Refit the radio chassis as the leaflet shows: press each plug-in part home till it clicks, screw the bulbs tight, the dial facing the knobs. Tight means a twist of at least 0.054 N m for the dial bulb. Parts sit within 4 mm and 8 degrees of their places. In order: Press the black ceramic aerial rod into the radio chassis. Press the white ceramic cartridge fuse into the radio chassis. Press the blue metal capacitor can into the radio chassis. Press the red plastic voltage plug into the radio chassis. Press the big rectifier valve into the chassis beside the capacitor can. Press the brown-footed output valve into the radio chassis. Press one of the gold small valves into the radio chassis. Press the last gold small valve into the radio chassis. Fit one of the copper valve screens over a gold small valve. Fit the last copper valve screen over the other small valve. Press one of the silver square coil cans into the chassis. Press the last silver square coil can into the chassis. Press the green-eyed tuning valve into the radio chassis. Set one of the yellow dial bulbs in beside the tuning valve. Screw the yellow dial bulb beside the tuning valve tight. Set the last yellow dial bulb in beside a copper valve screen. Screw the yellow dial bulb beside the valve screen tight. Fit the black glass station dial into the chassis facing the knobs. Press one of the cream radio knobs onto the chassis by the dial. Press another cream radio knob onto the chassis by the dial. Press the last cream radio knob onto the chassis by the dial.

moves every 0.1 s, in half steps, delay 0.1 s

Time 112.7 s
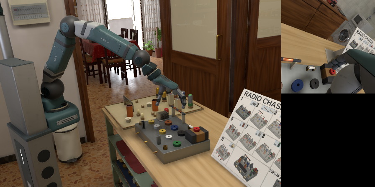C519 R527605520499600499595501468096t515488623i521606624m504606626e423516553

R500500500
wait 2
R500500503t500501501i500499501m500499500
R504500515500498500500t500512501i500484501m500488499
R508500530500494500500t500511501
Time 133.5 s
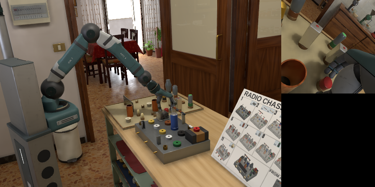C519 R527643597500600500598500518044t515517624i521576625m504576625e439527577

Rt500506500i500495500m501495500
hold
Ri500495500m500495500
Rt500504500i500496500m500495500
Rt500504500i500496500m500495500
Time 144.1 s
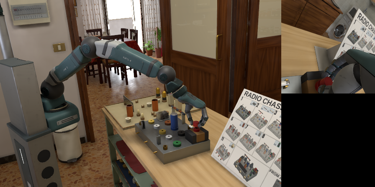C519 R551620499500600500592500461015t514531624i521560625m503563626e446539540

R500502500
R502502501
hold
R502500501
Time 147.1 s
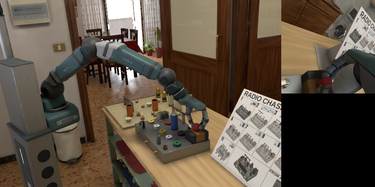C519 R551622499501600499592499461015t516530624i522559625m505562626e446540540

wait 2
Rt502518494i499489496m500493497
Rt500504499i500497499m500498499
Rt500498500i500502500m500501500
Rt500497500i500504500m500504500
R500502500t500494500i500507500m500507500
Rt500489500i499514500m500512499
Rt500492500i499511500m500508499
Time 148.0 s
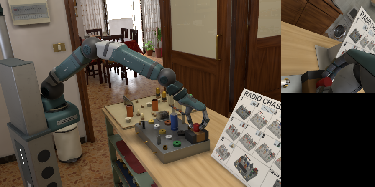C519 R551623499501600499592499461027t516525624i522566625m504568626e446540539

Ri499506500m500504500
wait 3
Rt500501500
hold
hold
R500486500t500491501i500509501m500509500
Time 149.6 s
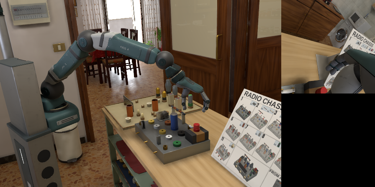C519 R550606512500600500594500467066t515506625i521587625m504587625e441530547

R495500607500484500500
R494502606500484500500
R493502603502484501500
R492500605502484501500
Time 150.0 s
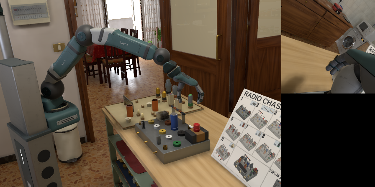C519 R549606534500600500598500479066t516507624i521587625m504587625e438526556

R491500606500482500500
R490500604500482500500
R492500602502484501500
R492498605502484501500
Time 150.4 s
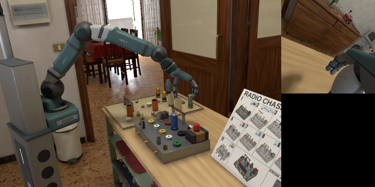C519 R547606556500600500600500491066t515507624i521587625m504587625e435523563

R491496606500482500500
R490496604500482500500
R492498602500482500500
R493500603500482500500
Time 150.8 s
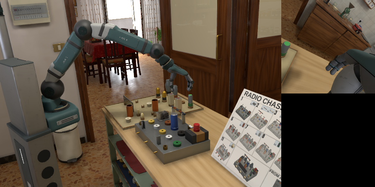C519 R545605577500600500600500505066t515507624i521587625m504587625e434522570

R494500606500482500500
R493498607502482501500
R491498606502484501500
R490500603500484500500
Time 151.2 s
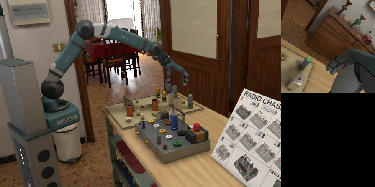C519 R544605599500600500598501518066t515507624i521587625m504587625e434523577

R492502602501482498500
R490502603501484498500
R489502605500484500500
R490500604500484500500
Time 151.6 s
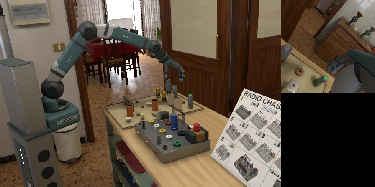C519 R542605621500600500595500530066t515507624i521587625m504587625e436526584

R493498600500484500500
R492500602500484500500
R492500605500484500500
R493500603501486498500
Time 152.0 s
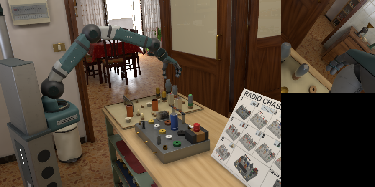C519 R540605643499600499591501542066t515507624i521587625m504587625e439531593

R493500600501486498500
R491500599500486500500
R493502600500486500500
R494518581501490498500
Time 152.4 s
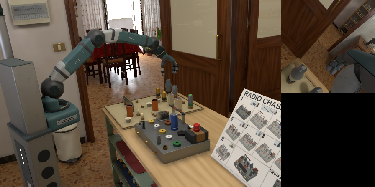C519 R539605664499600499586501552066t515507624i521587625m504587625e442540603

R493534554501494498500
R496540527
R497536510
R499522502
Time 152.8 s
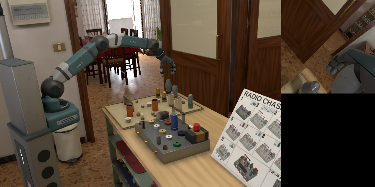C519 R538612674500600500583501555066t515507624i521587625m504587625e444545607

R498506499500500500500
hold
hold
R502512501
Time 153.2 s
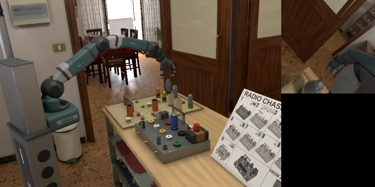C519 R538614674500600500583501555066t515507624i521587625m504587625e444545607

R500526503
R500532503
R500532500
R500532500
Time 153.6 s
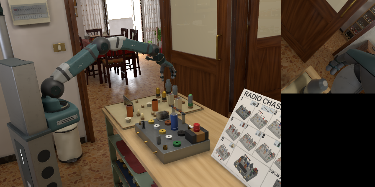C519 R538620674500600500583501555066t515507624i521587625m504587625e445548608

R500530500
R500530500
R500530500
R500532500
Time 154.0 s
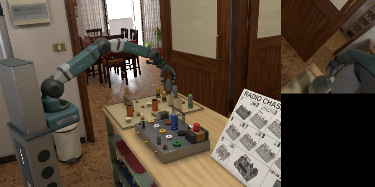C519 R538627674500600500583501555066t515507624i521587625m504587625e446550608

R502530501
R500518500
hold
hold
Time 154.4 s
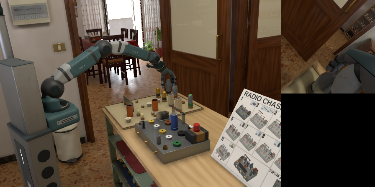C519 R538631674500600500583500555066t515507624i521587625m504587625e446551609

hold
Rt500506500i500495500m500495500
hold
Rt500506500i500495500m500495500
Rt500505500i500495500m500495500
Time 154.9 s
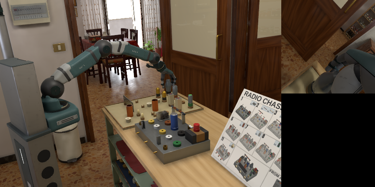C519 R538631674500600500583500555057t516511624i521583625m504583625e446551609

Rt499504500i500495500m500495500
Rt499504500i500495500m500495500
Rt500504500i500495500m500495500
Ri500495500m500495500
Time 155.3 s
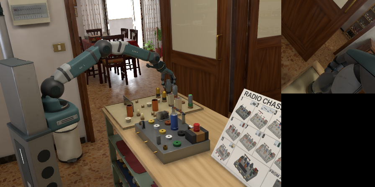C519 R538631674500600500583501555046t515516624i521577625m504577625e446551609

Rt500504500i500495500m500495500
Ri500495500m500495500
Rt500499500i500495500m500498500
Rt500504499i500497499
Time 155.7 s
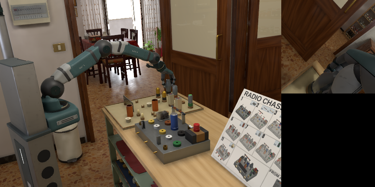C519 R538631674500600500583500555039t515518624i521572626m504572626e446551609

Rt501514498i500493498m500496498
Rt502523495i500489497m500493498
Rt502524495i500487497m500493498
R500498500t502523494i499485496m500491497
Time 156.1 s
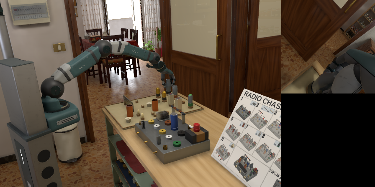C519 R538631674500600500583501555035t515521624i521571625m504572625e446551609

R500492500
R500484500
R500482500
R500482500
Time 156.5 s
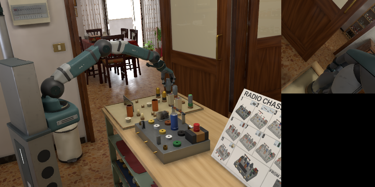C519 R538629674500600500583501555035t516521624i521571625m504572625e446550608

R500480500
R500482500
R500488500
R500496500
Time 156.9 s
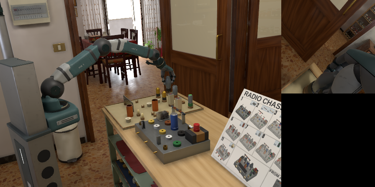C519 R538625674500600500583500555035t516521624i521571625m504572625e445549608

hold
hold
R500484500
R498466499
R498448499
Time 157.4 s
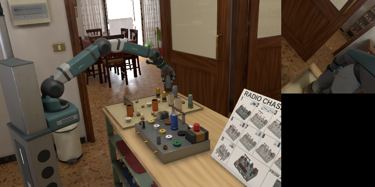C519 R538623674500600500583500555035t516521624i521571625m504572625e445548608

R500434497
R502416494t500522494m501491498
R503406485500502500500
R500420458500506500500
